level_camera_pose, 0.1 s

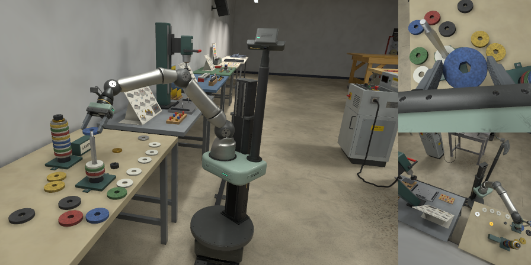R -449 391 1129, -24 68 -69, -94 0 33, 75. Base. Camera 601, 1 33 94, 100 -3 0
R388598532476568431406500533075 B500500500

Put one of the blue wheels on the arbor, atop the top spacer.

R391588525473568432407500536065
